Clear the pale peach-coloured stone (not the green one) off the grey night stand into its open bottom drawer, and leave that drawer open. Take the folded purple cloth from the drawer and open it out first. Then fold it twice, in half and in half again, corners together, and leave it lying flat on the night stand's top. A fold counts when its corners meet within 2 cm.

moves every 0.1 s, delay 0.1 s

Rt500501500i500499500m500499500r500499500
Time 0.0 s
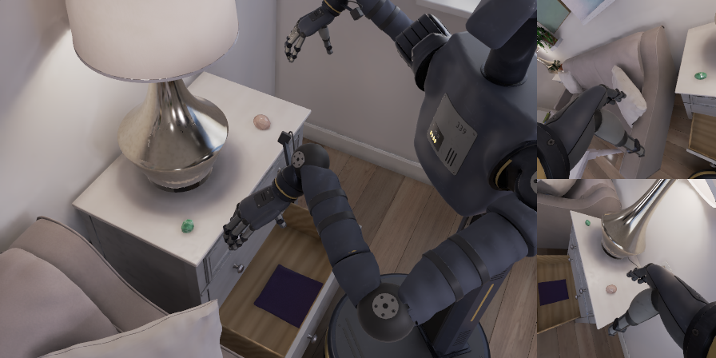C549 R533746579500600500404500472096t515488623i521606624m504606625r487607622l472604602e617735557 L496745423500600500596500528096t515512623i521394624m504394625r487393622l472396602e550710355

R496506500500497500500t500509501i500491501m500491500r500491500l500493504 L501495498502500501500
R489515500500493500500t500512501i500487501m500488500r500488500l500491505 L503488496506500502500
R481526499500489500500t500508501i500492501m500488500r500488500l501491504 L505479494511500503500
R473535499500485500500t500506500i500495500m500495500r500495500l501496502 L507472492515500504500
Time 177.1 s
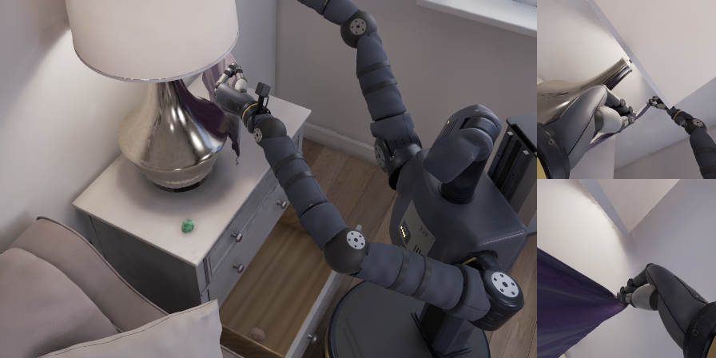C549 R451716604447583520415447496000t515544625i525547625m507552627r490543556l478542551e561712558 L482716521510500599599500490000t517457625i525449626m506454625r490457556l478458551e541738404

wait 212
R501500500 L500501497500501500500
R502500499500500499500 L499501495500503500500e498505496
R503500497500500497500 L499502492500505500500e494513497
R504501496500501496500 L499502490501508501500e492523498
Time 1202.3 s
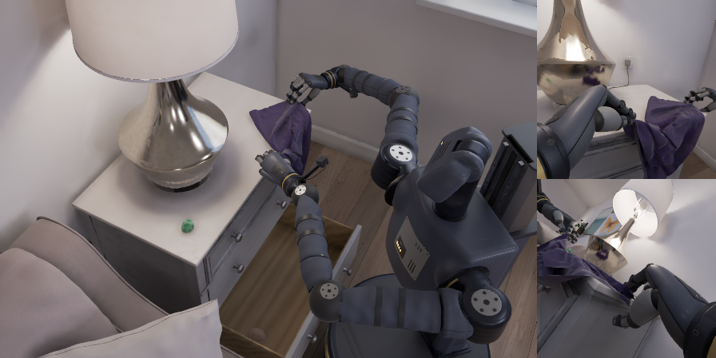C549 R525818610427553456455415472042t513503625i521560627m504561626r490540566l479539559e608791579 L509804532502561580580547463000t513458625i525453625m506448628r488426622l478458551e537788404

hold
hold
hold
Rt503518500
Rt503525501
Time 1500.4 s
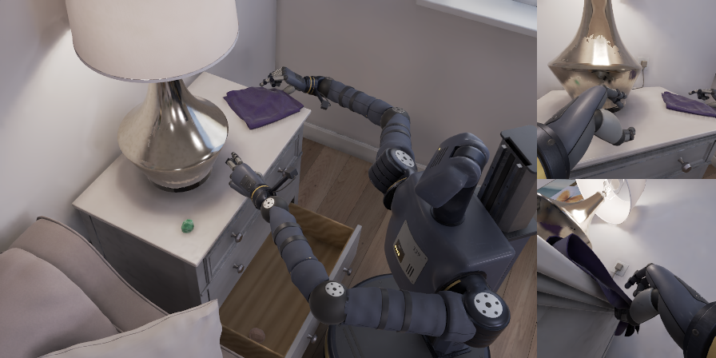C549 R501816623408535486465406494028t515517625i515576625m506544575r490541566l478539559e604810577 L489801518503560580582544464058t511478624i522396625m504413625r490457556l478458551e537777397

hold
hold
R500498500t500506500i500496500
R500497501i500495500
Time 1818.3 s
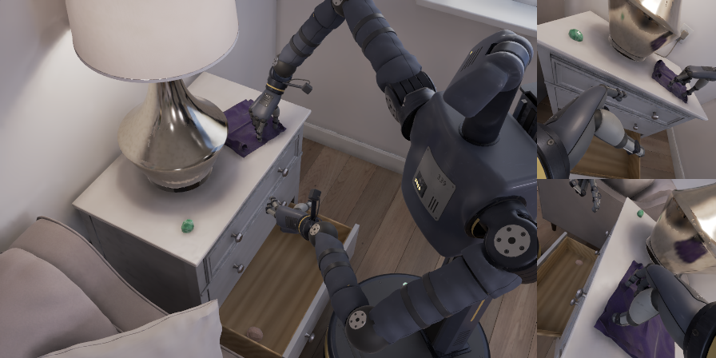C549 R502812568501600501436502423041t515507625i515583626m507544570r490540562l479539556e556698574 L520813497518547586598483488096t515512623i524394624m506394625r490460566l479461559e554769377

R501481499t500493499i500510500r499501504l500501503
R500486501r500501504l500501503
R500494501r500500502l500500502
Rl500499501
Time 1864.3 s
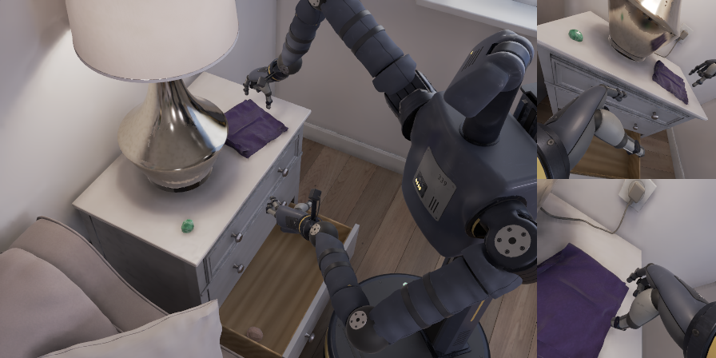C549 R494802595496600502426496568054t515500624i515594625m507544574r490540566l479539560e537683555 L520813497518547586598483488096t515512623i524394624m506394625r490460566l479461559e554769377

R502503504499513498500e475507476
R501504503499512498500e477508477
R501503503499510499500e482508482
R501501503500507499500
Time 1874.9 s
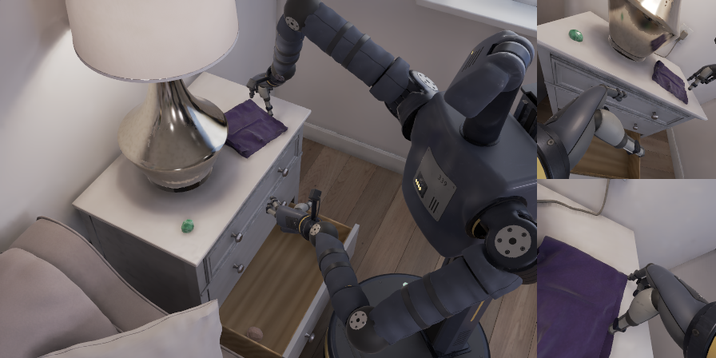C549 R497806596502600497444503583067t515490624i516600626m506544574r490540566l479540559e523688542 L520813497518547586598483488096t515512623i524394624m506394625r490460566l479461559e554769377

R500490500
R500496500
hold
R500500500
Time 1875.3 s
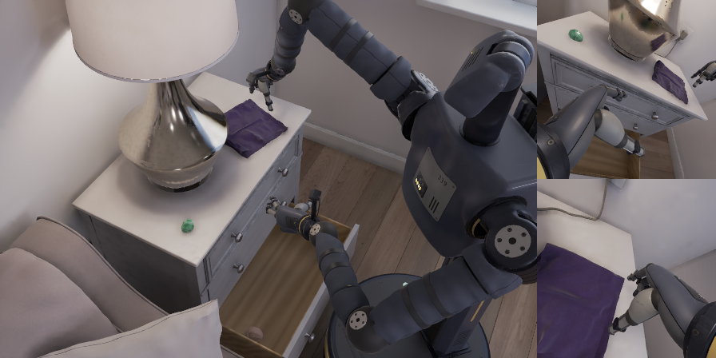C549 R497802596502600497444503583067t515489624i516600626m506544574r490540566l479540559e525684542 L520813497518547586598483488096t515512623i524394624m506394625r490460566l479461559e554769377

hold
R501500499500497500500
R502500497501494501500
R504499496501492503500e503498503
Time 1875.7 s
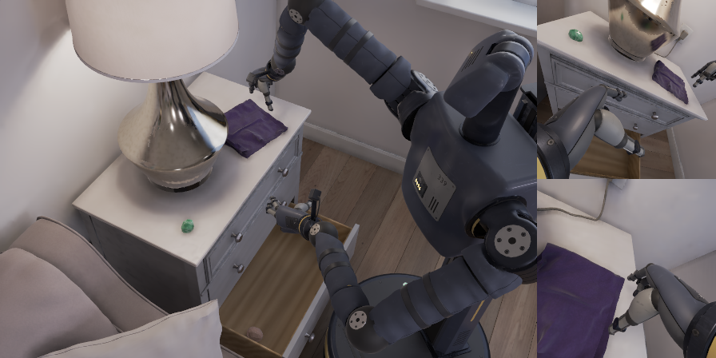C549 R497802595502600497443503582067t515489624i516600626m506544574r490540566l479540559e526684542 L520813497518547586598483488096t515512623i524394624m506394625r490460566l479461559e554769377

R504498495502490503500e504498504
R504499494502489503500e506498507
R504499495502488504500e507499508
R504499495502488504500e507500509
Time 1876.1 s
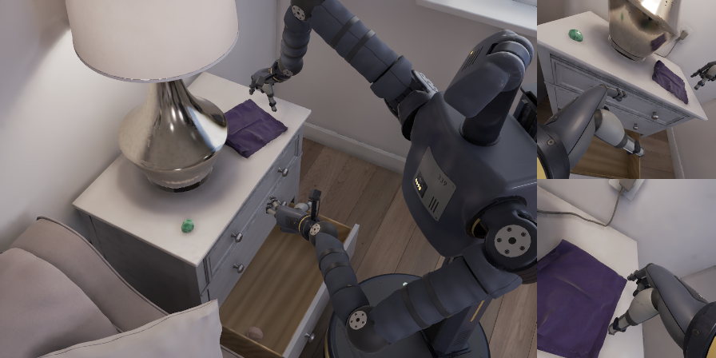C549 R498801593498600500431499573067t515489624i516600626m506544574r490540566l479540559e527683544 L520813497518547586598483488096t515512623i524394624m506394625r490460566l479461559e554769377

R504500495502489503500
R505500495502489503500
R505499495502489504500
R504499495502489504500
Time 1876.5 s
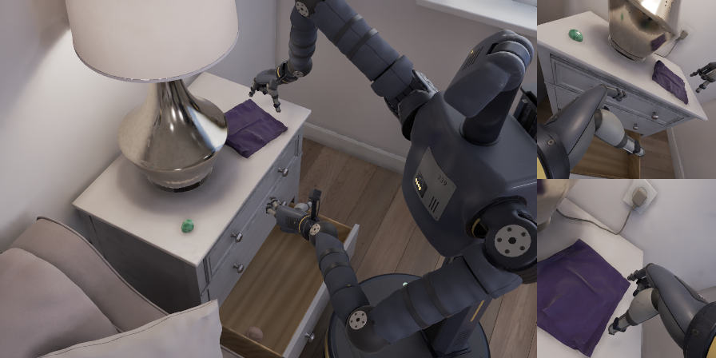C549 R500801591493600503420492559067t515489624i516600626m506544574r490540566l479540559e530683548 L520813497518547586598483488096t515512623i524394624m506394625r490460566l479461559e554769377

R504499495502488503500
R504499495502488503500
R504500495501489504500
R505500495501489504500
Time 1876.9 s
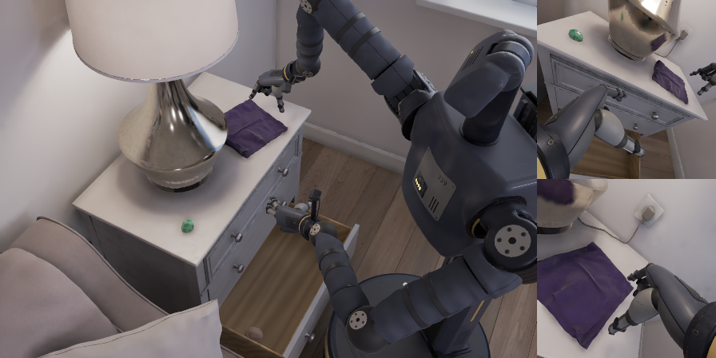C549 R501800589487599504411486543067t515489624i516600626m506544574r490540566l479540559e533683551 L520813497518547586598483488096t515512623i524394624m506394625r490460566l479461559e554769377

R505499495502489503500
R504499495502489503500e501504504
R504499495502489504500e501505504
R504499496502490503500
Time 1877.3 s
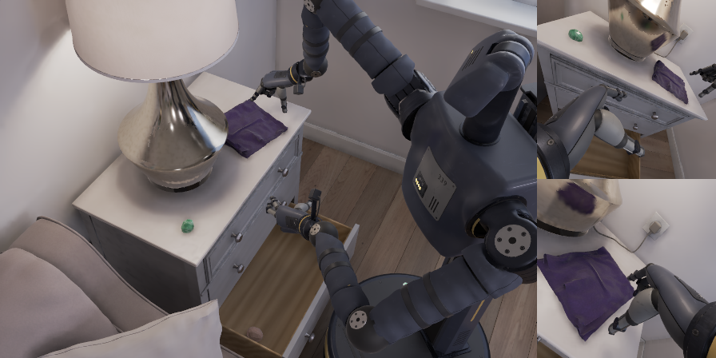C549 R503800587481598504406481527067t515489624i516600626m506544574r490540566l479540559e535685554 L520813497518547586598483488096t515512623i524394624m506394625r490460566l479461559e554769377

R503500497501492502500
R502500498501495501500
R501500499500498501500
hold
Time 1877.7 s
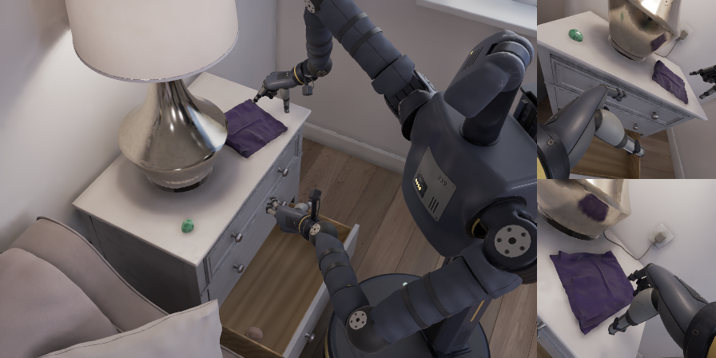C549 R504800586477597504404477515067t515489624i516600626m506544574r490540566l479540559e536686556 L520813497518547586598483488096t515512623i524394624m506394625r490460566l479461559e554769377

hold
Rt501501500
Rt520507501i501508497m500500508r500500502l500499501
Rt548539496i504526488m498513535r499501521l501497506
Rt557569478i509540476m497559550r495532550l496510532
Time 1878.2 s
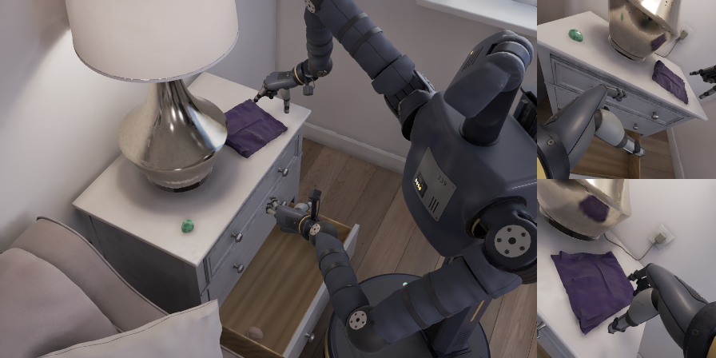C549 R504800586477597504404476515066t520491624i516600625m506543576r490540567l479539559e536687556 L520813497518547586598483488096t515512623i524394624m506394625r490460566l479461559e554769377

Rt533587459i510536474m498602522r493584542l485547543
Rt493578455i507519483m500589494r493600506l479579520
Ri503506494r497565485l485567496
Rt483521486m501509492l492532486
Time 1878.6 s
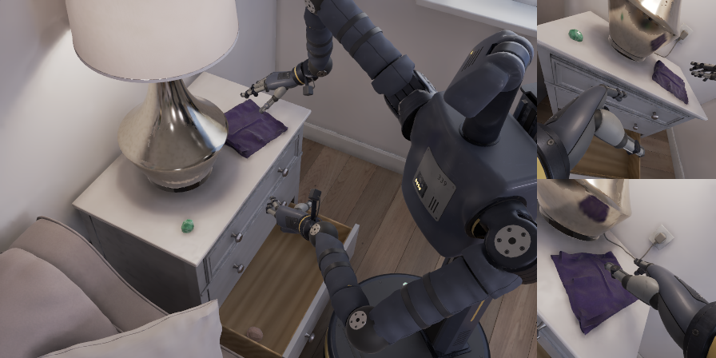C549 R504800586477597504404476515041t575582588i526639602m503637617r483617617l464583605e536687556 L520813497518547586598483488096t515512623i524394624m506394625r490460566l479461559e554769377

Rt494501502i496489510m500491506r501500500l499507494
Rt497485510i490458525m499452518r501476513l501491506
Rt489470513i491428526m500411497r504426509l509457513
Rt477459506i496428512m502416464r506409471l517428490
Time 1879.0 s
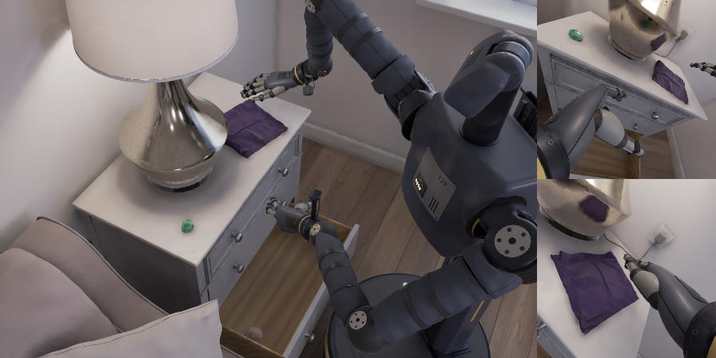C549 R504800586477597504404476515015t557598581i521625614m504630619r483631609l459614593e536687556 L520813497518547586598483488096t515512623i524394624m506394625r490460566l479461559e554769377

Rt469458495i500450499m503450451r506436451l516438464
Rt479473494r503477460l516472461
Rt488487496i500496499l505496478
Rt492497497i500501500m500500496r500499493l500500492
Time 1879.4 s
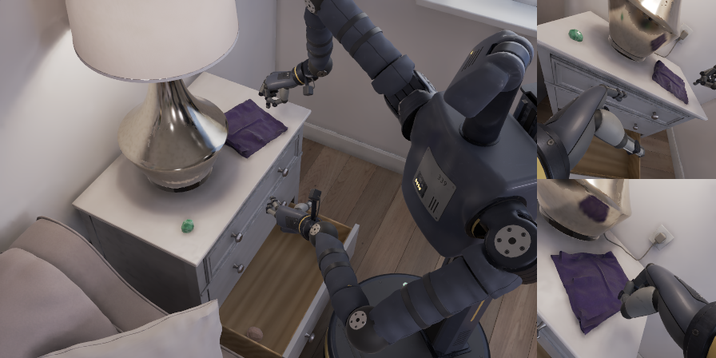C549 R504800586477597504404476515000t530550584i517548624m506544578r490541573l478539569e536687556 L520813497518547586598483488096t515512623i524394624m506394625r490460566l479461559e554769377

Rt495500498l500500496
Rt498500508i499509502
Rt497487531i497529504
Rt495460541i498546501l501500500
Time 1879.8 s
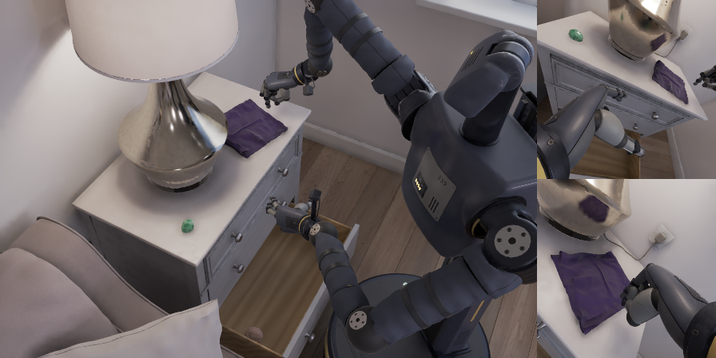C549 R504800586477597504404476515000t522547584i517551625m506544575r490540567l478539560e536687556 L520813497518547586598483488096t515512623i524394624m506394625r490460566l479461559e554769377

Rt494449530i499543497l501500500
Rt496457510i500528495
Rt498476498
hold
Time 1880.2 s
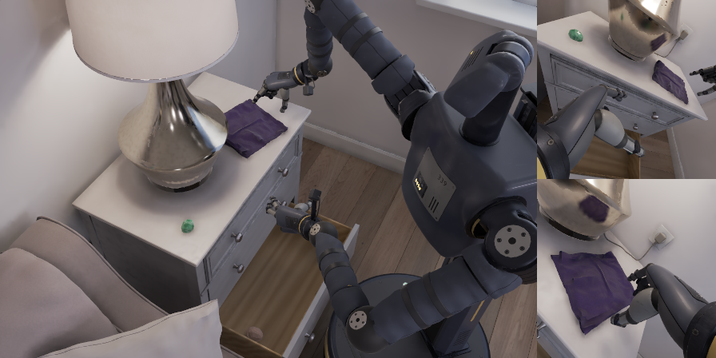C549 R504800586477597504404476515060t516498625i515601625m506544575r490540566l478539560e536687556 L520813497518547586598483488096t515512623i524394624m506394625r490460566l479461559e554769377

hold
hold
Rt500499500
hold
hold
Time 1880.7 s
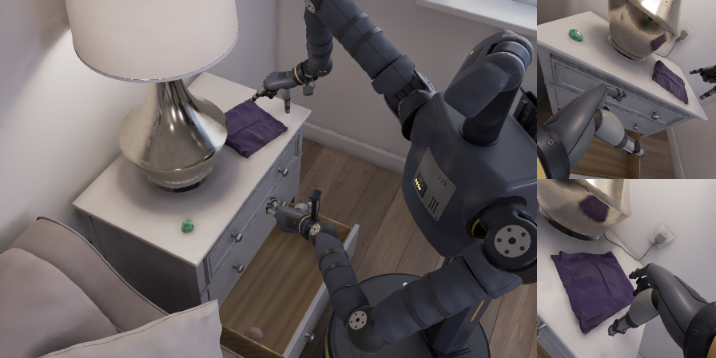C549 R504800586477597504404476515072t515488623i515605624m506544575r490540566l478539560e536687556 L520813497518547586598483488096t515512623i524394624m506394625r490460566l479461559e554769377

R501500497500497498500t500510501i500496501
R502501495501494497500t500512502i500489502
R503502493501492496500t500512501i500485501
R504502492500491496500t500512500i500487500
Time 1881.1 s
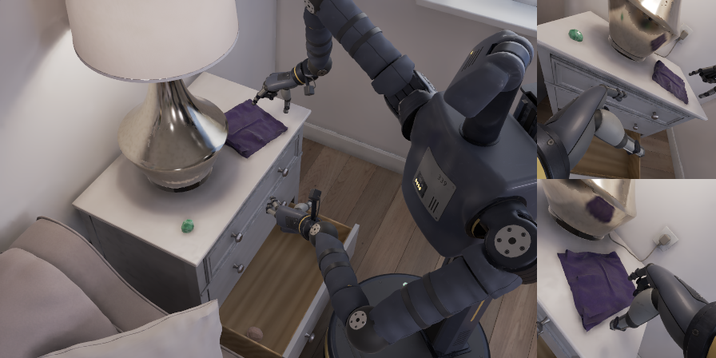C549 R505801584480598503403479509058t515498625i515597626m506544575r490540566l478539560e535686555 L520813497518547586598483488096t515512623i524394624m506394625r490460566l479461559e554769377

R504502492500490496500t500510500i500490500
R504503493500490495500t500511500i500488500e494501495
R503503492500491495500t500512500i500488500e493502494
R503502492500491496500t500510500i500490500
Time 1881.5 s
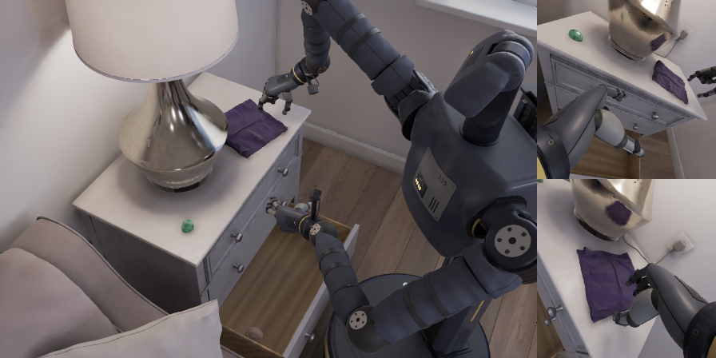C549 R507802581486599501401486494037t515511625i515581626m506544575r490540566l478539560e534686554 L520813497518547586598483488096t515512623i524394624m506394625r490460566l479461559e554769377

R504502492500490496500t500508500e501498500
R504502492501490495500t500504499i501491499m500500499r500501499l500500499e505496503
R503502492501491495500t500500499i500499500m501500500r500501500e503497501
R503503493500491496500t500505499i500494499e498501498
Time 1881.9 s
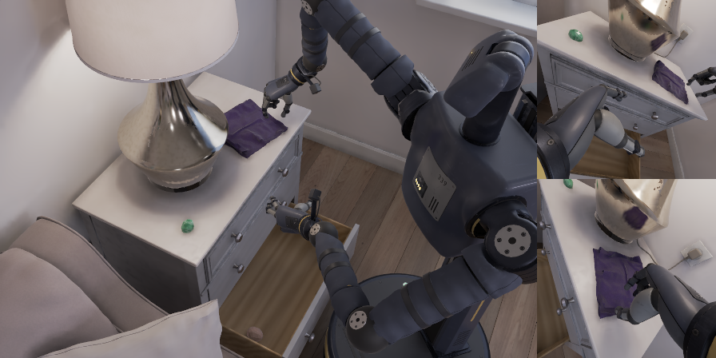C549 R509803577493600500402493480022t515520624i515571625m506544574r490540566l478539560e534686553 L520813497518547586598483488096t515512623i524394624m506394625r490460566l479461559e554769377

R503507493500492496500t500500501i500502500m500500501l501500500
R502512494500494497500i500502500
R502515497t500498500
R501516500500499500500e506510512
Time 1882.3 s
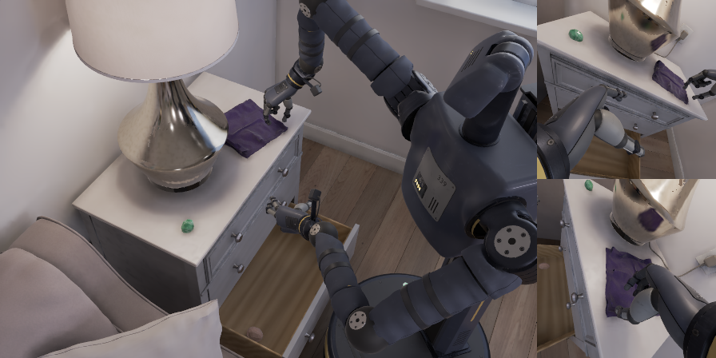C549 R510807574498600500405498470023t515521625i515572625m506544575r490541566l479539559e533688553 L520813497518547586598483488096t515512623i524394624m506394625r490460566l479461559e554769377

R500514500e509509514
R500511500e509507512
R500506499e505503506
Re502501502
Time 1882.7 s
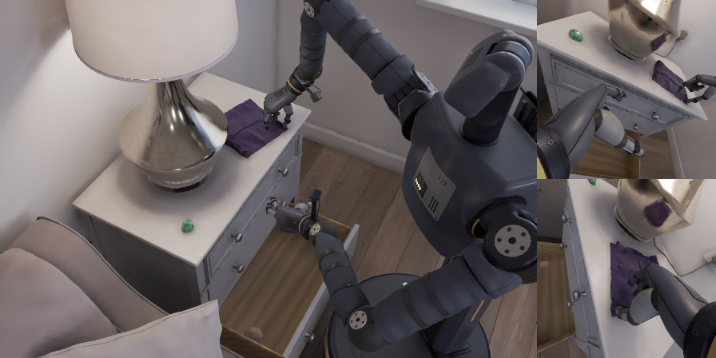C549 R510813575498600500405498469023t515520624i515573625m506544575r490541566l479539559e536692559 L520813497518547586598483488096t515512623i524394624m506394625r490460566l479461559e554769377

hold
hold
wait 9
R500501500
R500502500
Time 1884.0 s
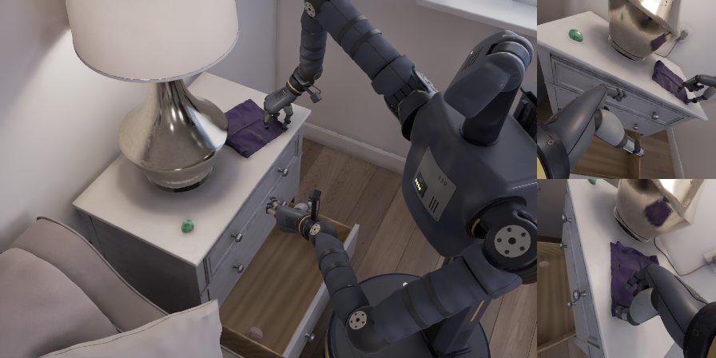C549 R510813574498600500405498469023t515520624i515573625m506544575r490541566l479539559e536692559 L520813497518547586598483488096t515512623i524394624m506394625r490460566l479461559e554769377

R501503500
R500503500
R500503500
R500504500
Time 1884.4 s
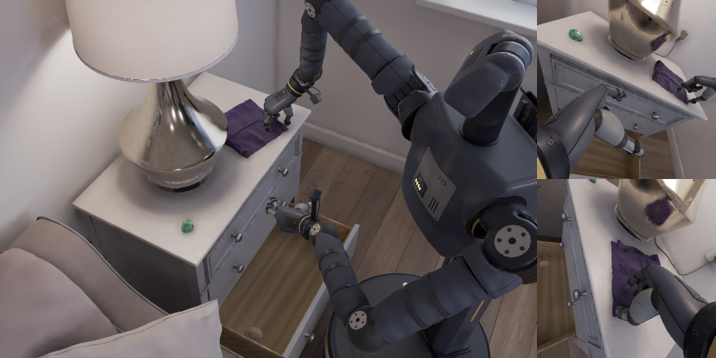C549 R510814575498600500405498469023t515520624i515573625m506544575r490541566l479539559e537693560 L520813497518547586598483488096t515512623i524394624m506394625r490460566l479461559e554769377

R500504500
hold
Rt500501501
R501505500
hold
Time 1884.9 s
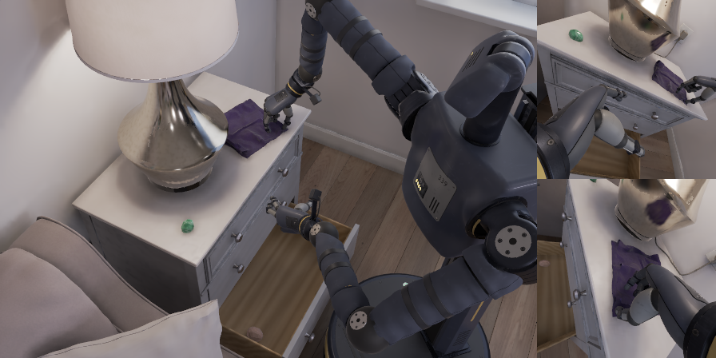C549 R510815574498600500405498469024t515520624i515573625m506544575r490541566l479539559e537693560 L520813497518547586598484488096t515512623i524394624m506394625r490460566l479461559e554769377

hold
R500505501t501501500
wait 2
R500505500499500500500
hold
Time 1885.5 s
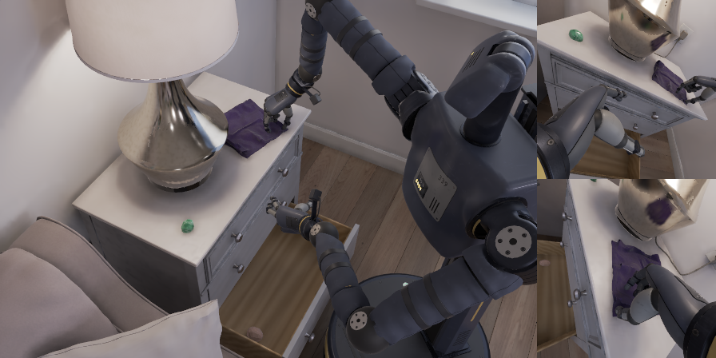C549 R510815574499600500405499469023t515520624i515573625m506544575r490541566l479539559e537693560 L520813497518547586598484488096t515512623i524394624m506394625r490460566l479461559e554769377

R500504501499500500500t501501500
hold
Ri499501500
R501504500
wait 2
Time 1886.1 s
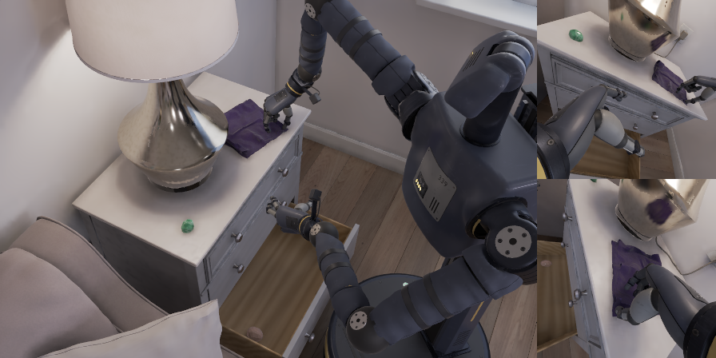C549 R510815574499600500405499469023t515520624i515573625m506544575r490541566l479539559e537693560 L520813497518547586598484488096t515512623i524394624m506394625r490460566l479461559e554769377

R500504500500500500500
R500504500500500499500t501501501
Ri500500501
hold
Ri500501501
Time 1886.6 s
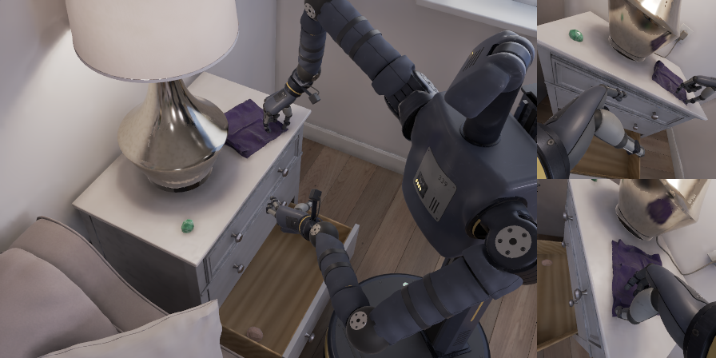C549 R510814574500600500405500469023t515520625i515572626m506544575r490541566l479539559e536693560 L520813497518547586598484488096t515512623i524394624m506394625r490460566l479461559e554769377

hold
Rt501501499
Ri500501500
hold
R501504500500500499500i500502500
R501504500
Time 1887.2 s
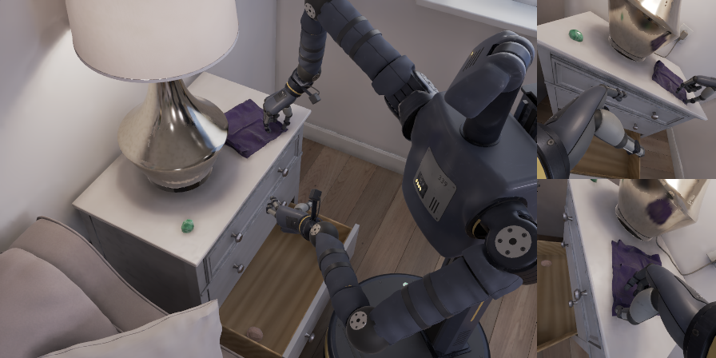C549 R510815574500600500405500469022t515521624i515572625m506544575r490541566l479539559e536693560 L520813497518547586598484488096t515512623i524394624m506394625r490460566l479461559e554769377

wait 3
R501505500
Ri499503500
hold
Ri500503500
hold
Rt500503500i500498500
R502504501500500500500t500504500i500497500
R503504501
R503504501i500496500
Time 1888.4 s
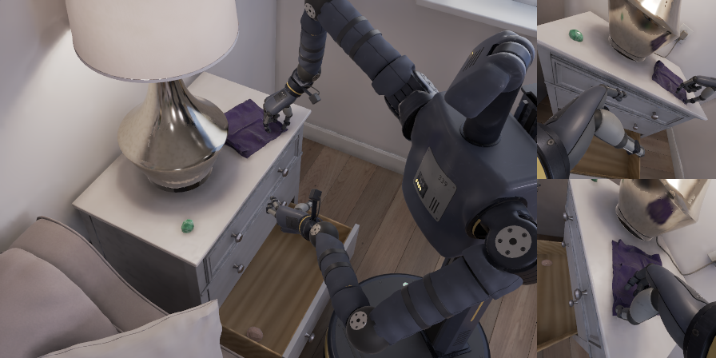C549 R510815574500600500405500469021t515522624i515572625m506544575r490541566l479539559e537693560 L520813497518547586598484488096t515512623i524394624m506394625r490460566l479461559e554769377

R503504501500501500500t500511498i501489498m500500498r500500499l500500499
Rt502523494i504477494m500500497r500500497l500500498
Rt503530489i505471489m500500497l501500497
R501504500t502518494i502483494m500500497r500500497
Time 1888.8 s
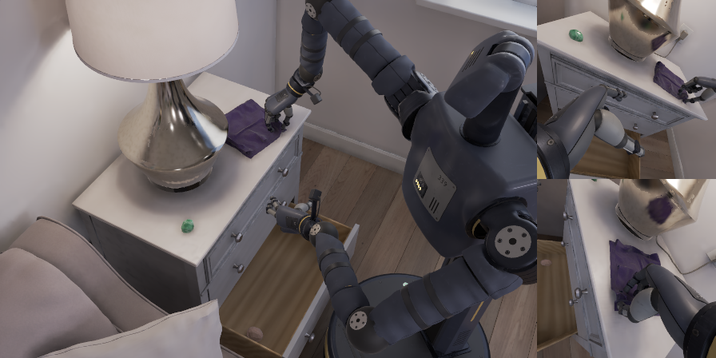C549 R511815575500600500405500469004t516534622i517561623m506544573r490541565l479539558e537693560 L520813497518547586598483488096t515512623i524394624m506394625r490460566l479461559e554769377

Rt500506499i499494499m500500497r500500497l501501497
Rt500501501i498499501m500500497r500500497
Rt500500501i499500501m500500497r500500497l500500498
Rt500499501i499501501m500500497r500500497l500500498
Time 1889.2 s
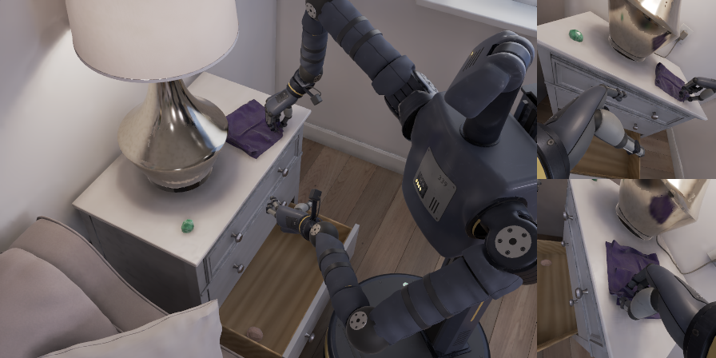C549 R511815575499600500405499469000t515539621i517556622m506544569r490541561l479540555e537694561 L520813497518547586598484488096t515512623i524394624m506394625r490460566l479461559e554769377

Rt500498501i499502501m500500497
Rt500497502i499503502r500501499l500501499
Rt500496502i499504502m500500501r500501501l500501501
Rm500500503r500501502l500500502
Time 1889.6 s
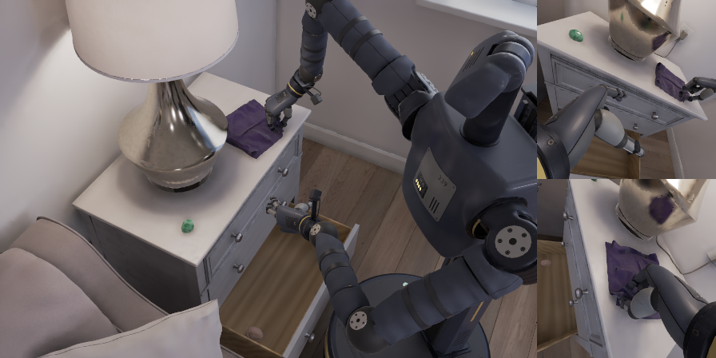C549 R511815575499600500405499469000t515539622i516556624m506544565r490541559l479540553e537693561 L520813497518547586598484488096t515512623i524394624m506394625r490460566l479461559e554769377

Rm500500504r500500503l500500503
Rm500500503l500499503
Rm500500502r500500502
R501499501t500493502i499507502m500500502r500500502
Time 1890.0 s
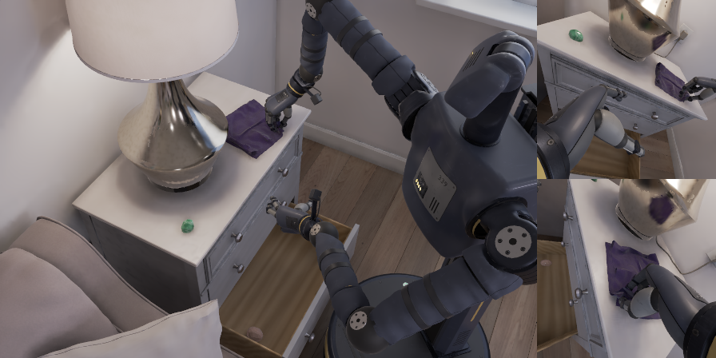C549 R511815575499600500405499469000t515539623i516556624m506544569r490541562l478540556e537693561 L520813497518547586598484488096t515512623i524394624m506394625r490460566l479461559e554769377

R501491501t500485502i499515502m500500502l501500502
R500484500t500479501i499520501m500499503r500500502
R500480500t500482500i500517500m500500502r500500502l500500502
R498482503500502501500m500500502
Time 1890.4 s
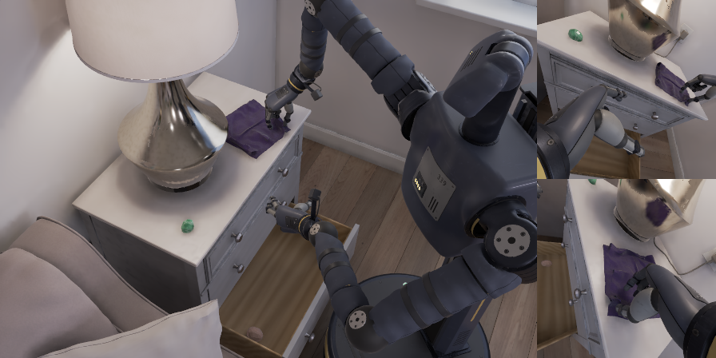C549 R511810575500600500405500469023t515521625i515574626m506543572r490541564l479539558e537690559 L520813497518547586598483488096t515512623i524394624m506394625r490460566l479461559e554769377

R495485508500506502500r500499501e499491494
R494489511500508503500m500500501
R494492512499509504500r500499501
R494493512499509504500
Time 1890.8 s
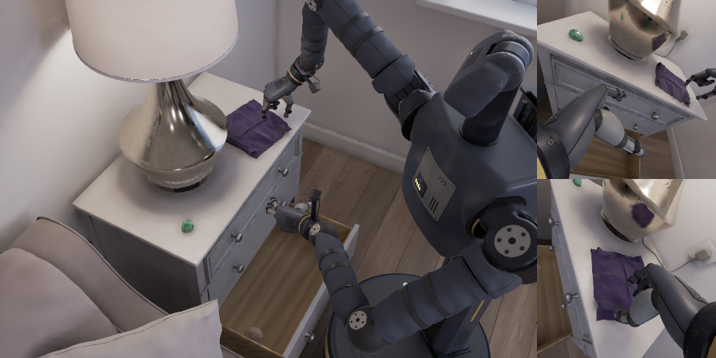C549 R509804579496600500402496478034t515513624i515581626m506543574r490540566l478539559e537686556 L520813497518547586598483488096t515512623i524394624m506394625r490460566l479461559e554769377

R493493512500509504500
R493493512500510504500
R493493512499510504500
R494494511499508503500
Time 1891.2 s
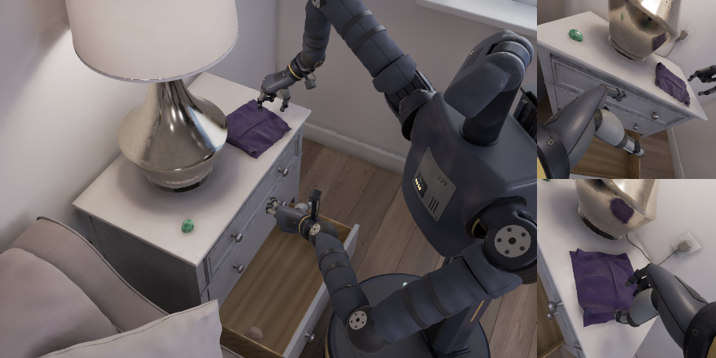C549 R505801584490599500401490493034t515513624i515581626m506543574r490540566l478539559e539684558 L520813497518547586598483488096t515512623i524394624m506394625r490460566l479461559e554769377

R495495509500506503500e500500500
R497497505500504502500
R499499502
hold
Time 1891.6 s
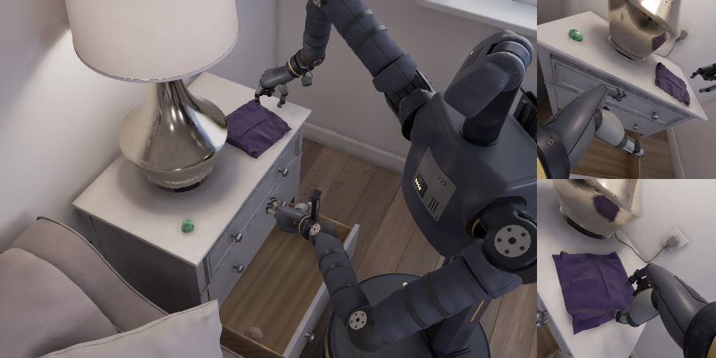C549 R503799587486599500401486501034t515513624i515581626m506543574r490540566l478539559e540684558 L520813497518547586598483488096t515512623i524394624m506394625r490460566l479461559e554769377

hold
hold
Rt508504501i500506500m500500503
Rt535522497i501519498m499503520r500499508l500500502
Rt551545482i506545486m497538548r497513538l499502522
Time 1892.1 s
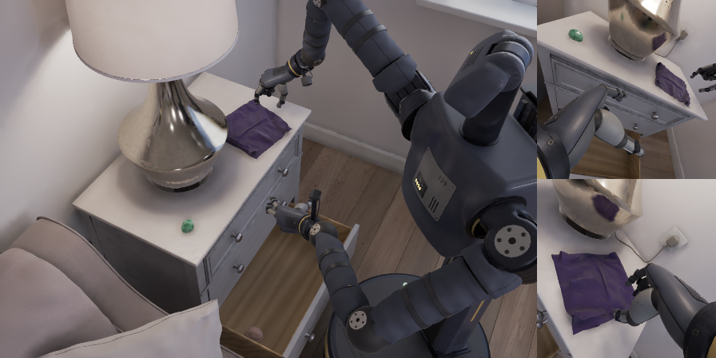C549 R503799587486599500401486501033t521516625i515584626m506543576r490540567l478539559e540684558 L520813497518547586598483488096t515512623i524394624m506394625r490460566l479461559e554769377

Rt543563465i507548479m497591537r494558552l490531544
Rt509567455i509535479m499599507r491600522l483568533
Rt486549466i506516487m501565482r495585495l483578501
Rt491521483l488551482
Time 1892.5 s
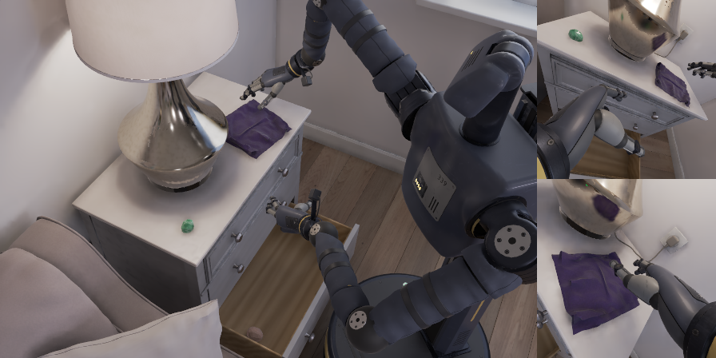C549 R503799587486599500401486501034t570588585i524636604m503638616r482618616l466588605e540684558 L520813497518547586598483488096t515512623i524394624m506394625r490460566l479461559e554769377

Rt494505497i499496504m501502498r501509493
Rt499490508i493471520m500475514r501487509l499501499
Rt491477513i491437526m500422510r503441516l503476515
Rt480463510i494422516m501407477r506409487l512434509
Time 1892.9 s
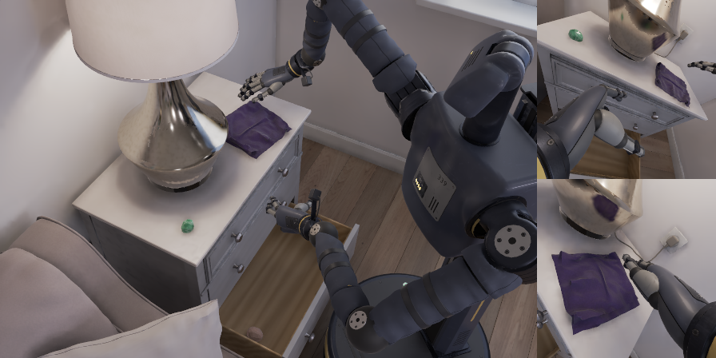C549 R503799587486599500401486501015t558596582i521621616m504630619r483629610l459619589e540684558 L520813497518547586598483488096t515512623i524394624m506394625r490460566l479461559e554769377

Rt468457498i499440503m502432452r507423453l517424477
Rt474467493r504464449l513449458
Rt482480493l508484468
Rt494493497i500496499m500499494
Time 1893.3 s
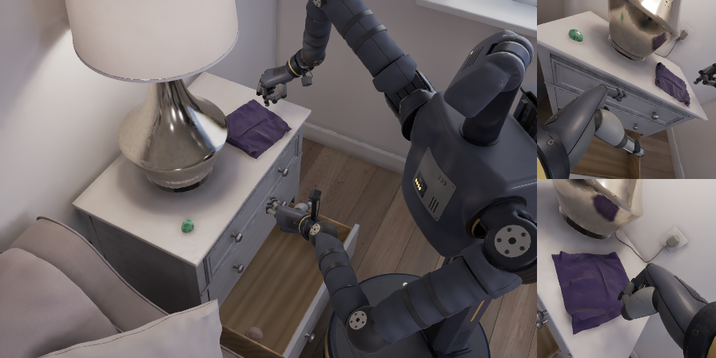C549 R504799587486599500401486501000t528549584i517551625m506545578r490540570l477539568e540684558 L520813497518547586598483488096t515512623i524394624m506394625r490460566l479461559e554769377

R500500499t498498499i500498500l501500495
R504503496500499501500t498498499i500498499
R511507490500498503500t498498499i500499500
R516511486500496504500t498499499
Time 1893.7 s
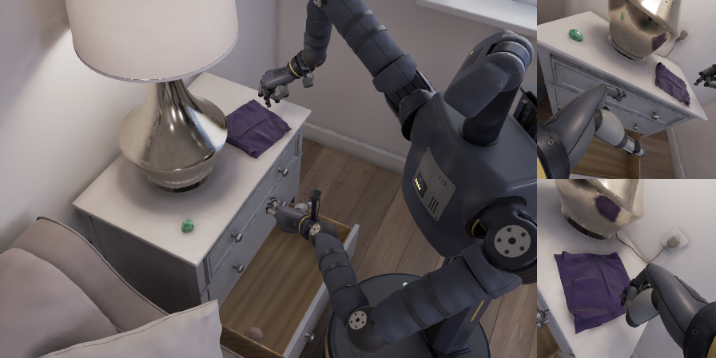C549 R505800586485599500401485500000t522545581i518547624m506544574r490540566l478538560e540685558 L520813497518547586598483488096t515512623i524394624m506394625r490460566l479461559e554769377

R518513485500495504500
R518514484500495505500
R518514484500496505500e505515511
R515514488500497503500
